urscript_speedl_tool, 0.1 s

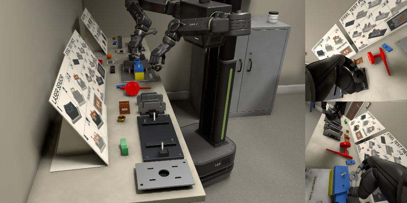R -90 517 1517, 0 100 1, -53 1 -85, 12, tips 14 22 91, 14 56 92, 5 37 57, -8 35 51, -18 34 46. L 23 489 1296, 0 100 0, 88 0 47, 33, tips 13 -16 104, 17 -62 105, 4 -61 105, -10 -55 102, -24 -57 92. Base. Camera 644, 0 47 88, 100 0 0

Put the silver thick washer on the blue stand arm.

speedl(in_tool([0.036, 0.024, 0.047, 0.00, 0.00, 0.00]), a=5) # right
rq_move(255) # right
set_thumb([0.000, 0.000, 0.000]) # right
set_index([0.000, 0.000, 0.000]) # right
set_middle([0.000, 0.000, 0.000]) # right
set_ring([0.000, 0.000, 0.000]) # right
set_little([-0.002, 0.000, -0.013]) # right
speedl(in_tool([0.000, 0.000, 0.000, 0.00, 0.00, 0.00]), a=5) # left
rq_move(199) # left
set_thumb([0.000, 0.000, 0.000]) # left
set_index([0.000, 0.000, 0.000]) # left
set_middle([0.000, 0.000, 0.000]) # left
set_ring([0.000, 0.000, 0.000]) # left
set_little([0.000, 0.000, 0.000]) # left
set_base([0.000, 0.000, 0.00])
